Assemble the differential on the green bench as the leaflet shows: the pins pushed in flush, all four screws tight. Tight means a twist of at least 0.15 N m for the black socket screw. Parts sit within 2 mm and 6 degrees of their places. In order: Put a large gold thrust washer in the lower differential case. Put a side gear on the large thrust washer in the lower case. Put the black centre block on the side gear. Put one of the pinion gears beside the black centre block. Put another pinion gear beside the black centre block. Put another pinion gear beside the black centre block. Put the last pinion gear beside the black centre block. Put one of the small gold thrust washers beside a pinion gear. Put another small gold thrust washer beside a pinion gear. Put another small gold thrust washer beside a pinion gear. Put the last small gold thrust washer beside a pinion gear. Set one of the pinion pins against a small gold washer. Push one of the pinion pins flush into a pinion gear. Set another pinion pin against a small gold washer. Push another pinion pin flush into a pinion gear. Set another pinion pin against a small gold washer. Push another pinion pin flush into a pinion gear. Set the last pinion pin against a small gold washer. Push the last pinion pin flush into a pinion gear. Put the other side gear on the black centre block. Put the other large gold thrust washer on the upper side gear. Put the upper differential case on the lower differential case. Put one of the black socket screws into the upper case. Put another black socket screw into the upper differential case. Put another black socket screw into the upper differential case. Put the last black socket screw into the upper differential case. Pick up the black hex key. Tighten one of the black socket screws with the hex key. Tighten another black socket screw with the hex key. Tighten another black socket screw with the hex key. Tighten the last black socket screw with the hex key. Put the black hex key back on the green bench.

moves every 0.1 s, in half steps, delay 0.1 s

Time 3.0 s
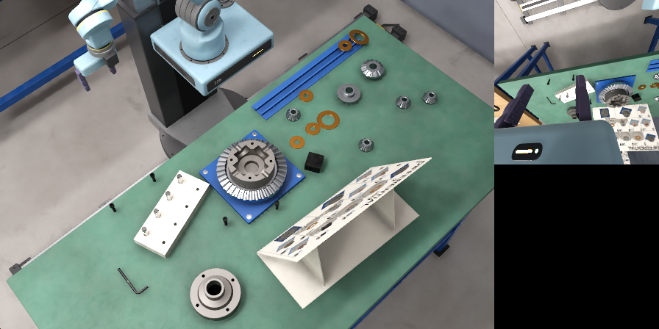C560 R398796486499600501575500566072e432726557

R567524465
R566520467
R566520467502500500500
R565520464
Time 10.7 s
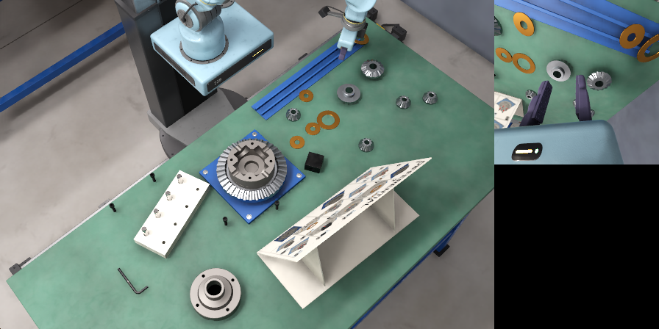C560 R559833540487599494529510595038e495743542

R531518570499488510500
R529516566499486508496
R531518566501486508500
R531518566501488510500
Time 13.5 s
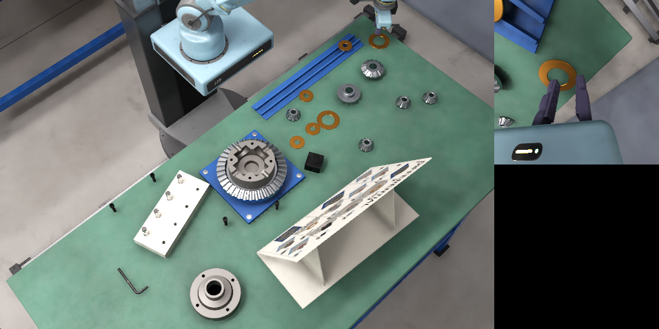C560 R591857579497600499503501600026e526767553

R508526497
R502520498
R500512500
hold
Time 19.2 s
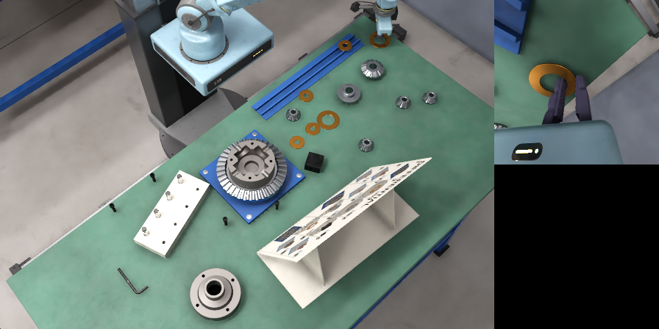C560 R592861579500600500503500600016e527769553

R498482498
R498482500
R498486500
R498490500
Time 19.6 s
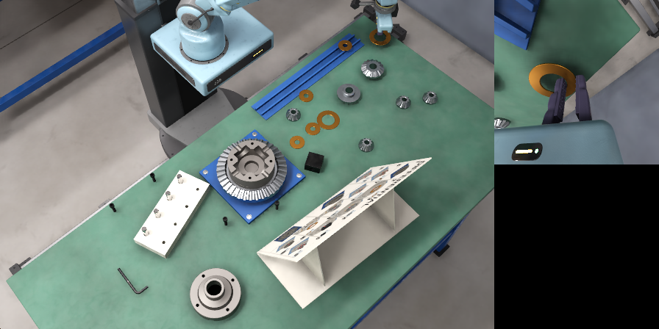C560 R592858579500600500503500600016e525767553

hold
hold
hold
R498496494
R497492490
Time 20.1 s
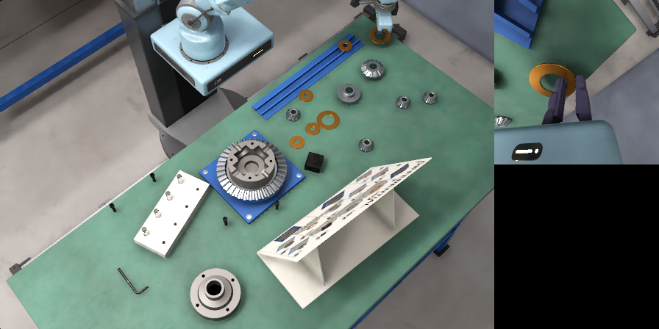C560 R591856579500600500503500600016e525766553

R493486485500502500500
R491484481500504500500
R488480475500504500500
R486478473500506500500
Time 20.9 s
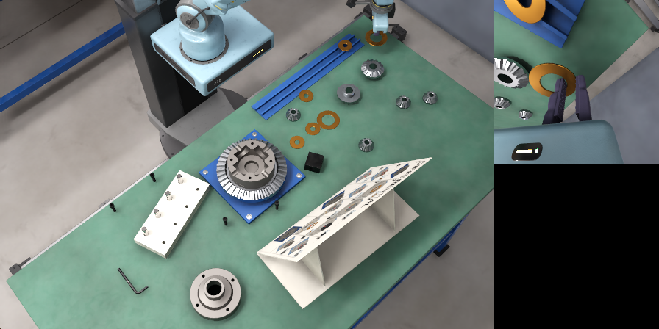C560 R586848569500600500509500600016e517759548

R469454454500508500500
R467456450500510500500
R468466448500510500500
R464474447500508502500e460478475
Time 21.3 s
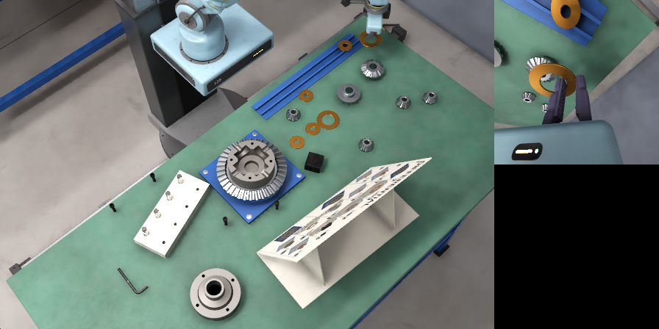C560 R578837557500600500517500599016e505749543

R460484445500510502500
R456494443500510500500
R456498445500510500500
R458498445500510500500
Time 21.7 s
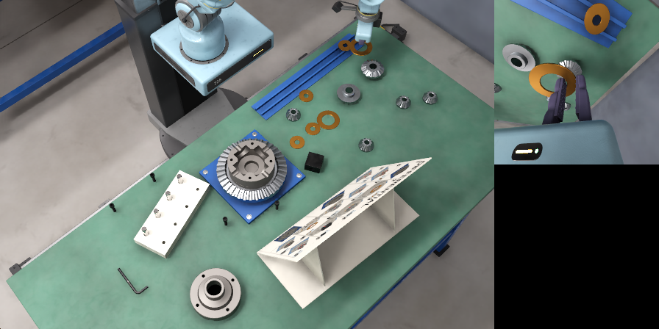C560 R569834545500600500524500597016e496745538

R458498447500510500500
R458496447500510500500
R456496447500510502500
R456498447500510502500
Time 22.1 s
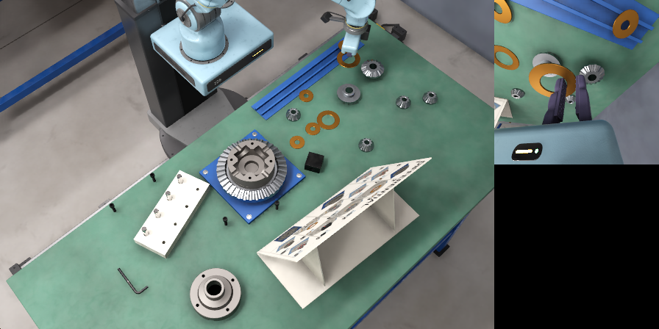C560 R560834533500600501531499595016e488742536

R458496447498510500500
R458492445498510500500
R456494441500510500500
R456498439500510500500e465496480
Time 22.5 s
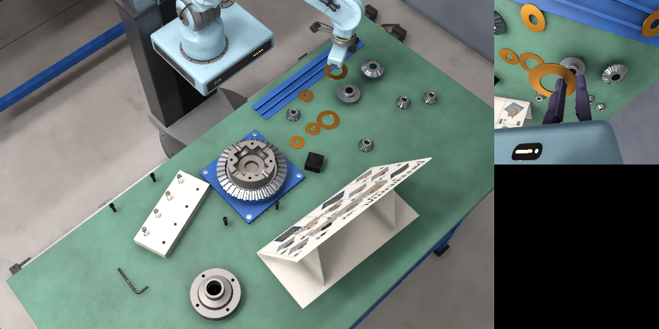C560 R551833523500600500538500593016e482740534

R458498443500510500500
R460498447500510500500
R460498447500510500500
R458498445500512500500
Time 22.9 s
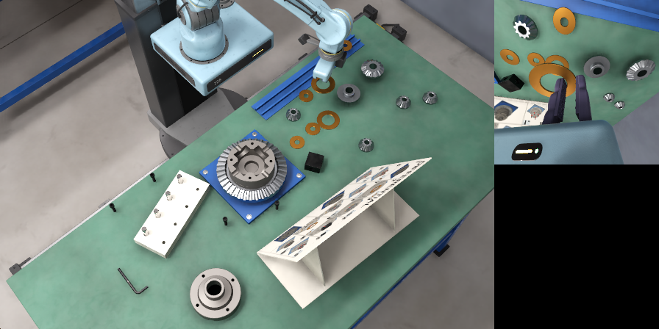C560 R541832510500600500545500589016e475739531

R458496443500512500500
R460494443500510500500
R458496441500510502500
R456498441500510502500
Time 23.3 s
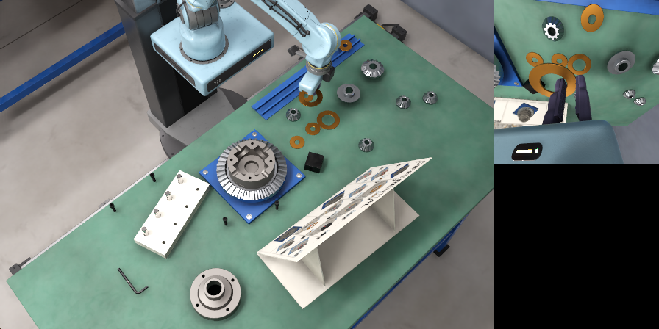C560 R531831496500600501553499585016e468738528

R454498441498510500500
R452498441498510500500
R454498445500510500500
R456500447500510500500
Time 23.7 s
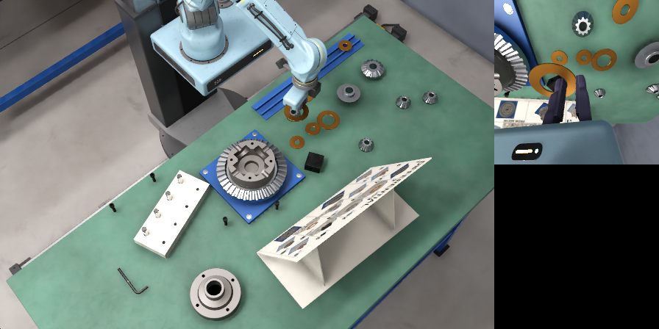C560 R522831485500600500559500581016e464739525

R456498445500510500500
R458496443500510500500e476510476
R456496445500510500500
R453496449500510500500
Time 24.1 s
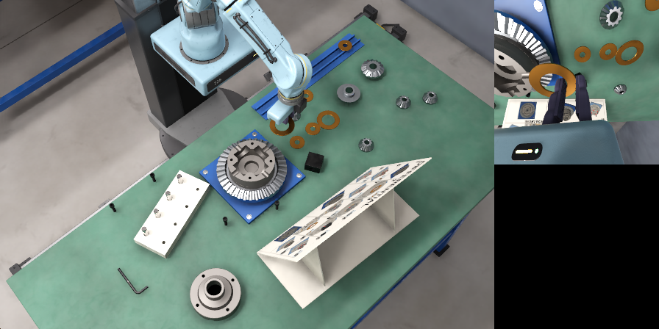C560 R511831471500600500565500576016e458741520

R457500451500510500500
R461504451500510500500
R465508453498508500500
R469512460498506500500
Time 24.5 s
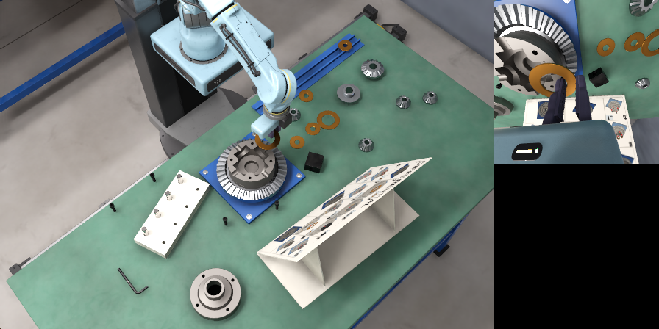C560 R501831460500600501571499570016e455743516

R474516466500506500500
R476518472500506502500
R480516477
R483512483500502500500
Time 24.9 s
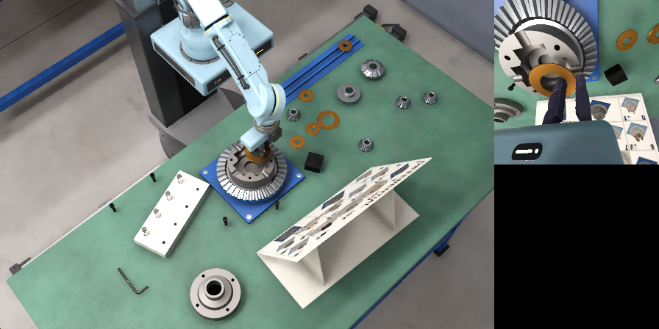C560 R495835453500600500574500567016e454746512

R487508487500502500500
R491504491500502500500
R494502496
hold
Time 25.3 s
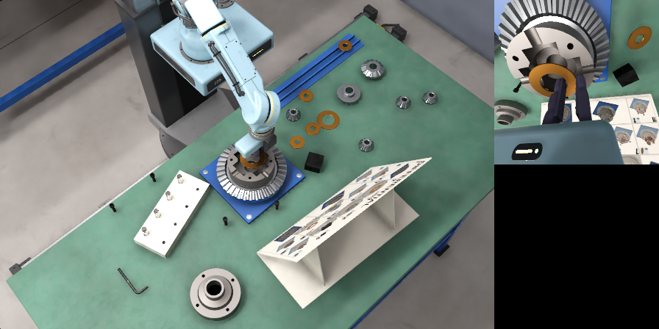C560 R493836450500600500575500567016e453747510

R500500500
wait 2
R500500500
R500504500
R500506498
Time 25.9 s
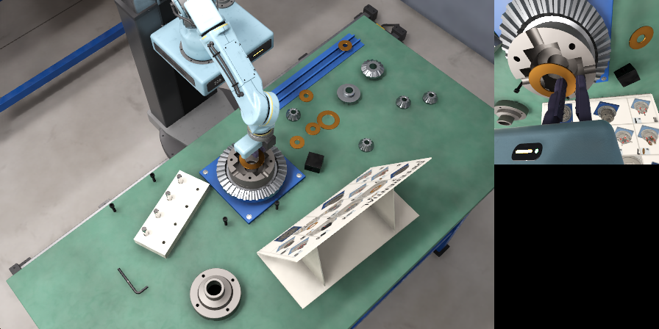C560 R493837450500600500575500566016e453747510

R500508498
R500508496
R500506496
R498506498
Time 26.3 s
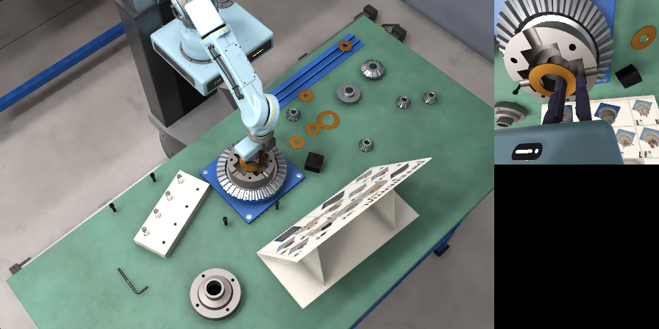C560 R493838450500600500575500566016e453748509

R498508500
R498508500
R498506500
R500506502
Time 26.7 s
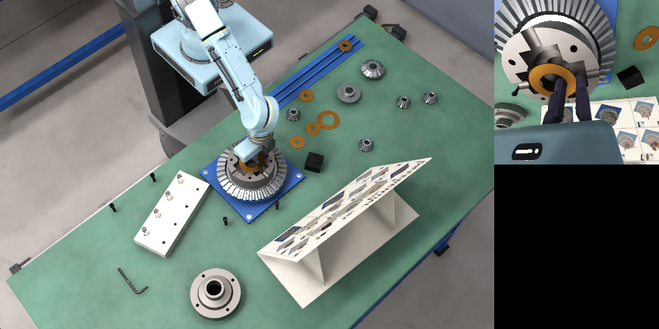C560 R492840450500600500575500567016e453749509

R500508502
R500510500
R500510500
R500510500
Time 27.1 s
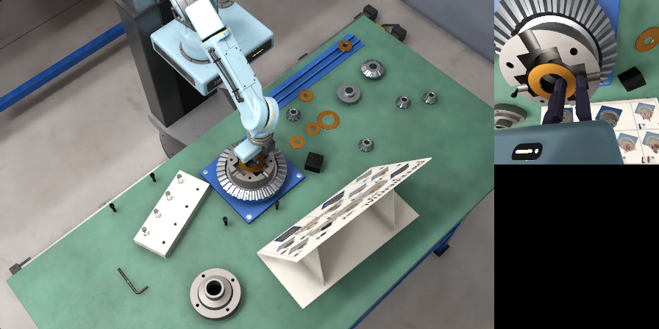C560 R492842450500600500575500566016e453749508

R500508500
R500508500
R500508500
R500508500
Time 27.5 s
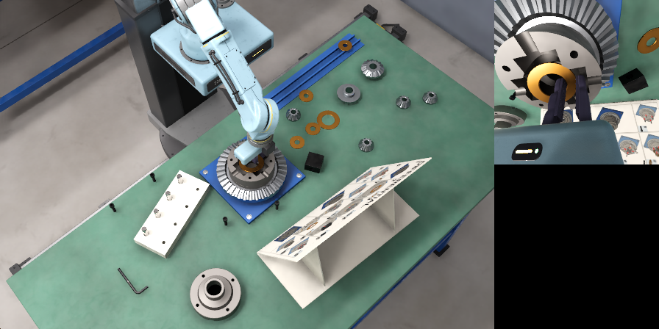C560 R492843450500600500575500566016e453750507

R500508500
R500506500
R500506500
R500506500
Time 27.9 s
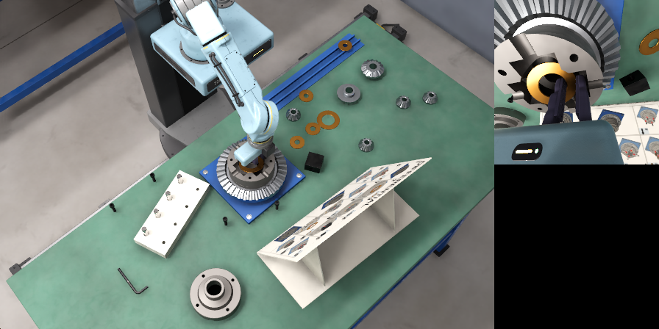C560 R492845450500600500575500566016e453751507

hold
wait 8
R502500502
R502500504
R502498504
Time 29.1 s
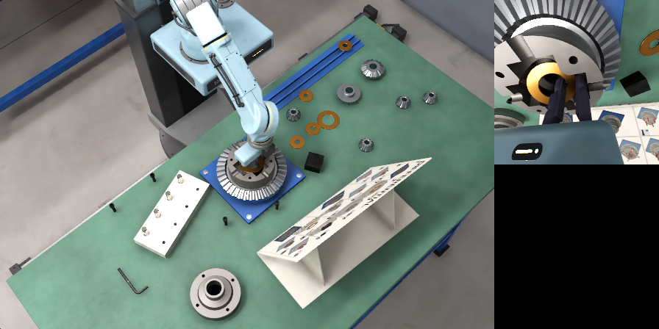C560 R492845450500600500575500566016e453751507

R502498502
hold
hold
hold
R500500500500500500514
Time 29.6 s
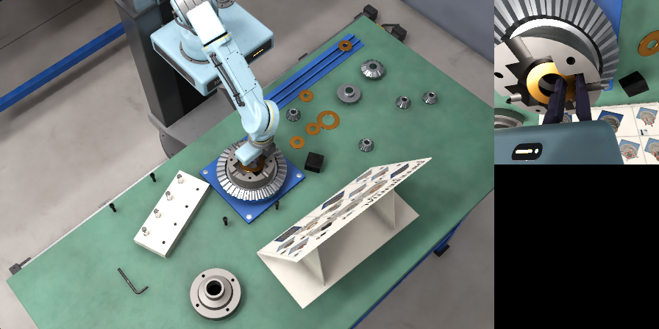C560 R493845450500600500575500567016e454751507

R500500500500500500508
hold
hold
hold
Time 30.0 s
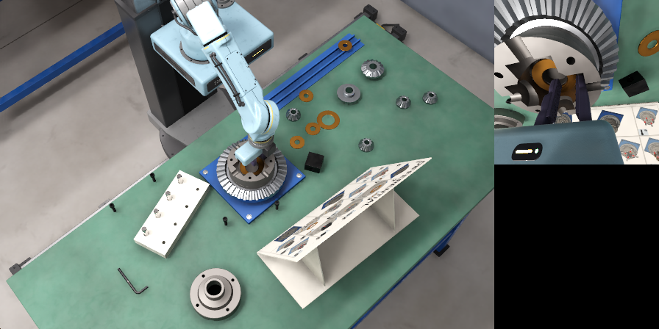C560 R493845450500600500575500567024e454751507

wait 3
R500498500
R500492500
R500484500
R500478498
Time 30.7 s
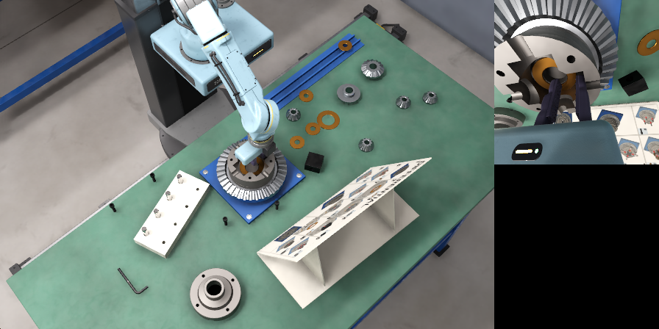C560 R493843450500600500575500566024e453750508

R500474498
R500474500
R500474502
R500474500
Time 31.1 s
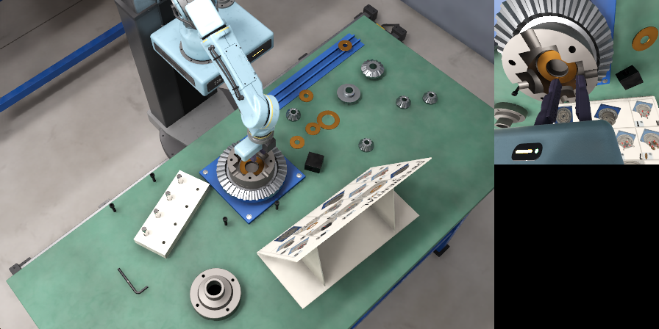C560 R493838450500600500575500567024e453748510

R500478500
hold
hold
hold
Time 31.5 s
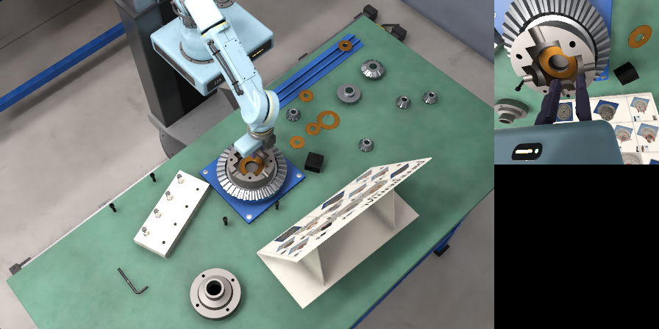C560 R493835450500600500575500566024e453747511

hold
R504498506
R509494515500500500505
R519492521
R524492526
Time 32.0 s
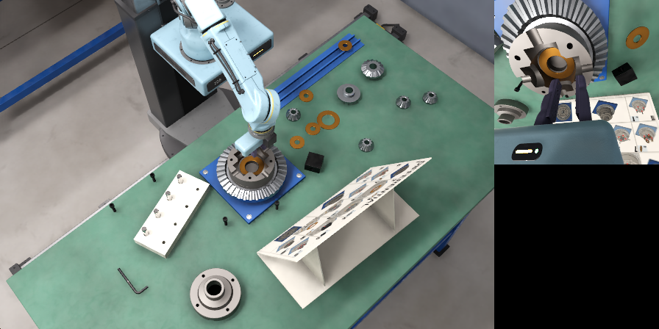C560 R494834452500600500575500567027e453746512

R528490532
R531488538
R539488547
R544490555
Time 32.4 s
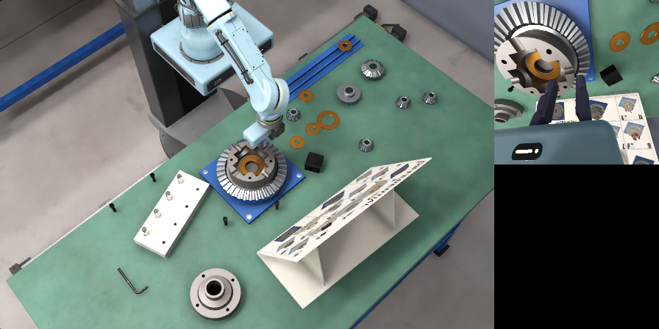C560 R501832460500600500575500566029e457742518

R552498558
R558506558500500500504
R558510558
R556510554e523498512
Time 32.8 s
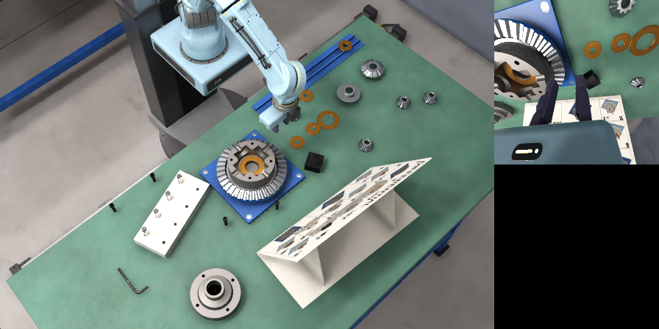C560 R511832471500600500575500566029e461740522

R559508552500500500497
R560506554
R558506556
R554510554
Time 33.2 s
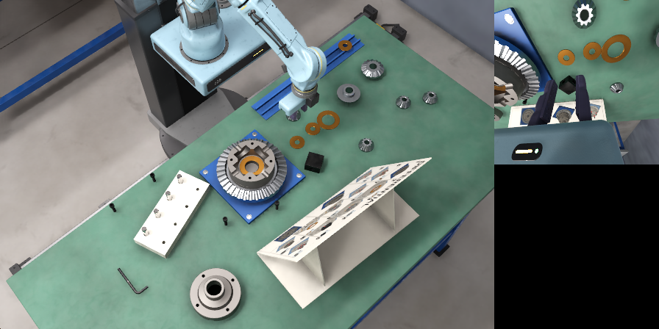C560 R524834483499600500575500566030e468740524

R555512552
R554512554
R554510556
R554508558
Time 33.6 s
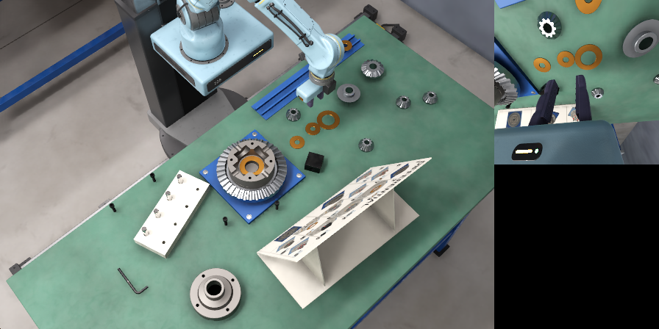C560 R538836497499600500575500566030e478741528

R556508556
R559508552e536512506
R559510552
R557510552
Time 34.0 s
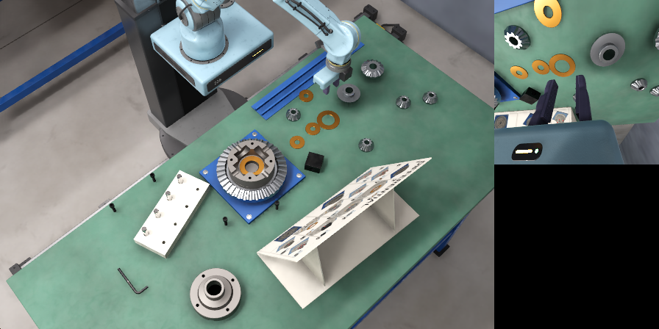C560 R551838509500600500575500566030e486744530

R556508554
R558508554
R559510552
R557508550500500498504
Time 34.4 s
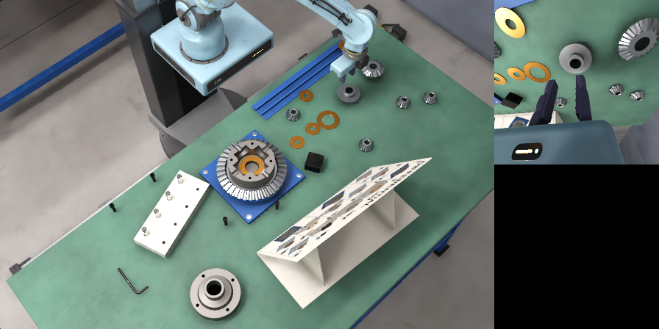C560 R564840520500600500575500566030e496748534

R556508554
R556508558
R556512556500500500497
R553514548e543528515
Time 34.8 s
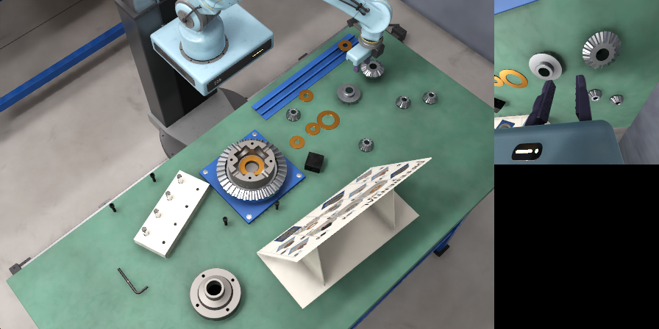C560 R576842532500600500575500566034e506752539

R545518539
R536520533
R526520526
R521518519
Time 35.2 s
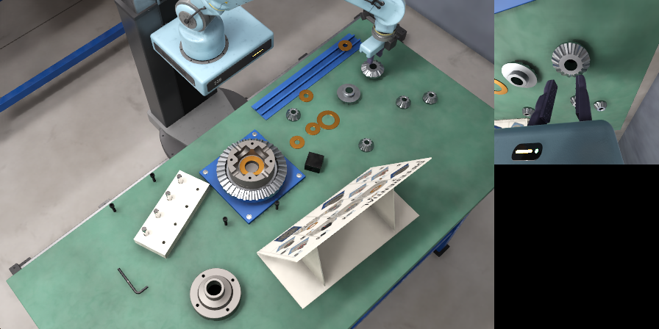C560 R586846541500600500575500566031e514758541

R515516515
R511510511
R506504504
hold
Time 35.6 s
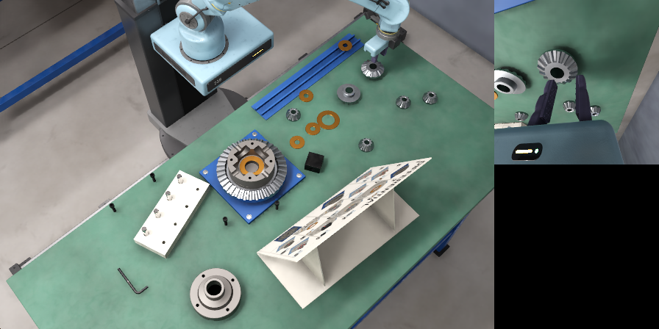C560 R589849544500600500575500566031e516760542

R500500500
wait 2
R500502500
R500508500
R500512500
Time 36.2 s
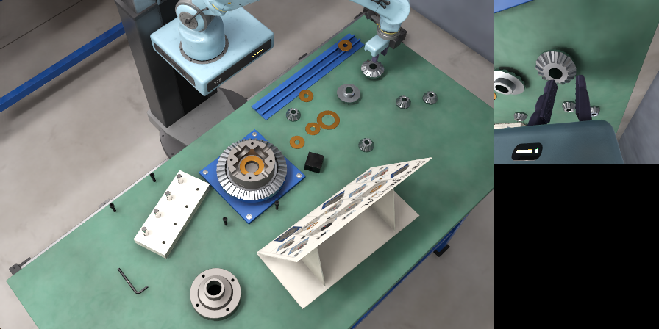C560 R589849544500600500575500566031e516760542

R500512500
R500512500
R500512500
R498510500
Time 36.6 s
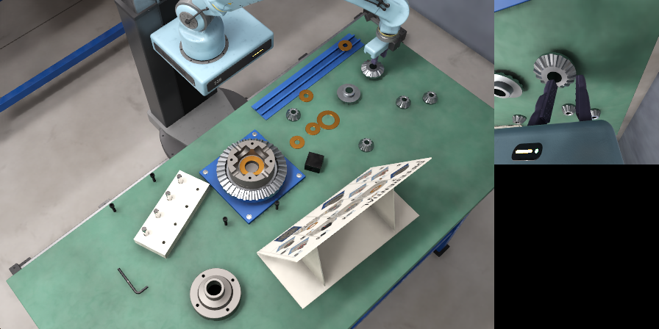C560 R589852544500600500575500566031e517761542

R498508500
R500506500
R500506502
R500506502
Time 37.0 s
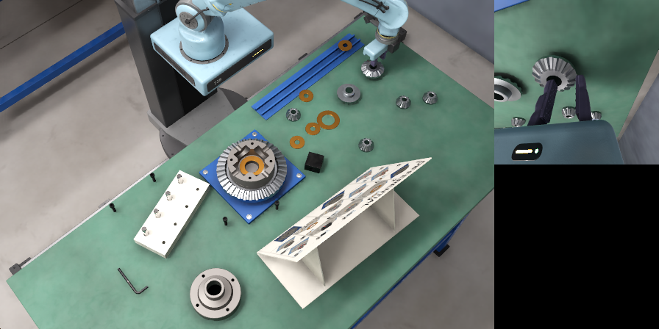C560 R589854544500600500575500566031e518762542

R500506500
R500506500
R500506500
R500508500
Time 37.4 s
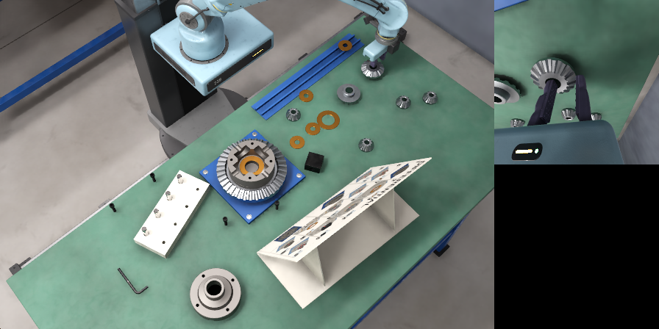C560 R589855544500600500575500566031e518763542

R500508500
R500508500
R500506500
R500506500
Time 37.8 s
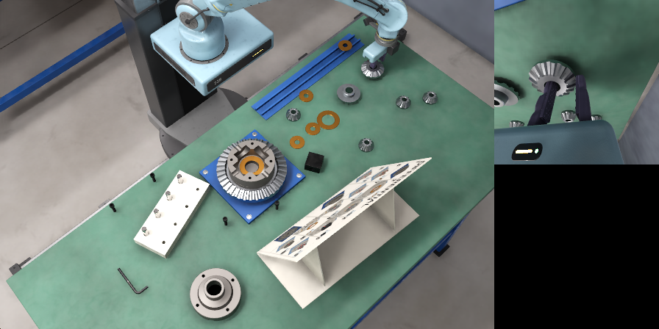C560 R589857544500600500575500566031e519763542

R500506500
R498506500
R498504500
hold
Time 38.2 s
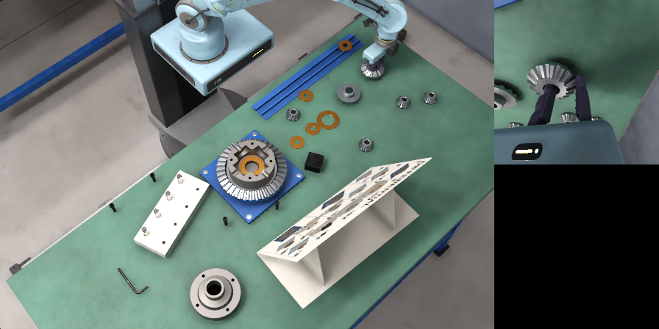C560 R588858544500600500575500566031e519764541

hold
R502500500500500500495
R502500500500500500490
R500502500
hold
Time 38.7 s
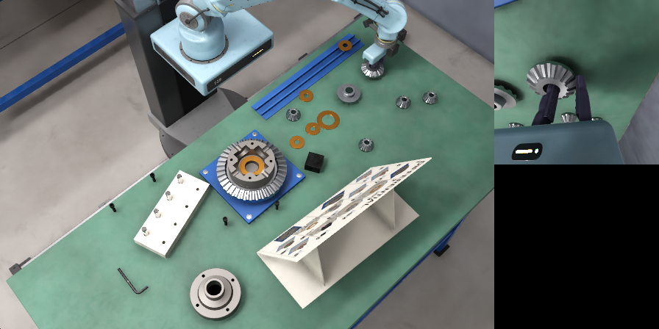C560 R589858544500600500575500566027e519764541

hold
hold
R500502500500500500490
hold
hold
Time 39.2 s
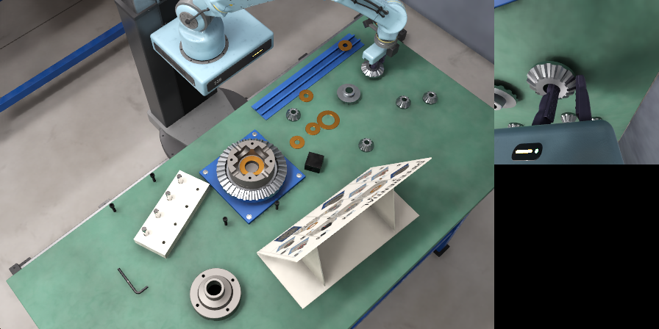C560 R589858544500600500575500566026e519764541

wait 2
R498498500
R498494500
R498488498
R500482498
R498478498
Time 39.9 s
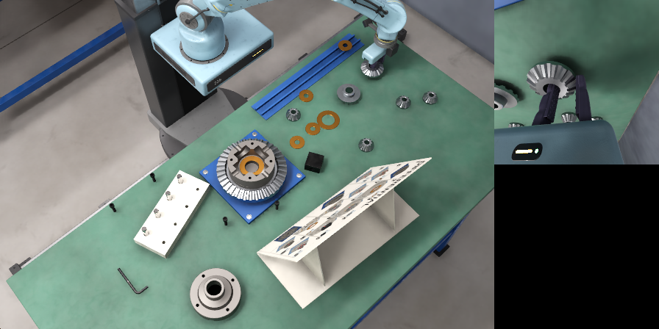C560 R588857544500600500575499566026e518763541

R498478498
R498482500
R500488500
R500494500
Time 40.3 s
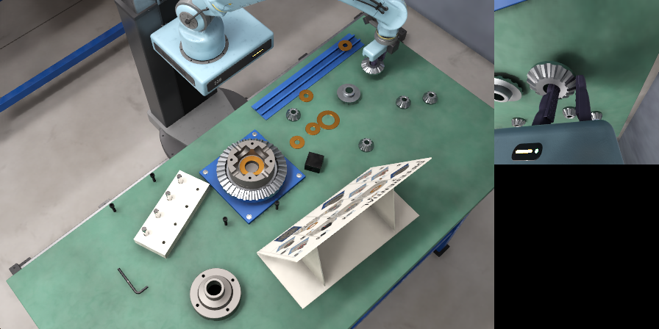C560 R588853543501600500575499566026e517761542

hold
R500498500498500502500
hold
hold
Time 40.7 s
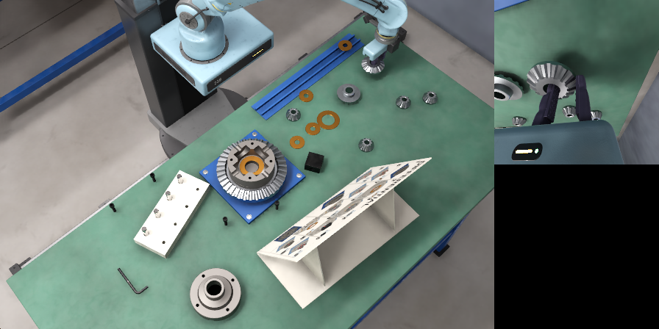C560 R588853543500600500575500566026e517761542

R498496500
hold
R498494498
R496492494
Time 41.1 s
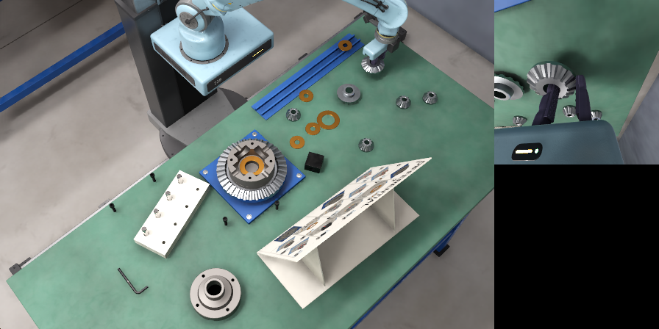C560 R588853543500600500575500566026e517761542

R491486491
R489480491
R487476487e481488489
R483474485
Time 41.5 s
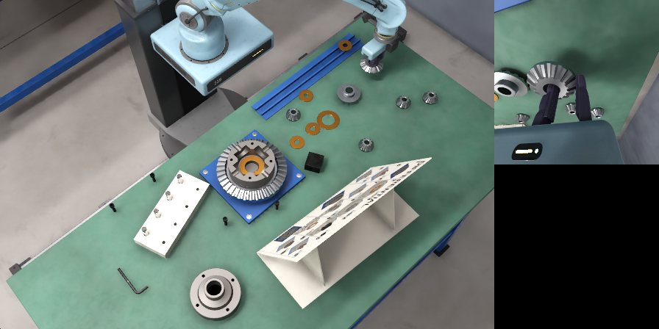C560 R586850542500600500575500566026e515759542

R479472481
R479470483
R475466478
R472462476
